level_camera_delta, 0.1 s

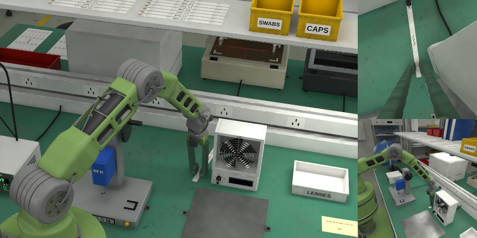R 110 1367 1587, 7 98 16, 91 0 -42, 12. Camera 2210, 1 58 82, 100 -2 0

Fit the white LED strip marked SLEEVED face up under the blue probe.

R499499498500500500498
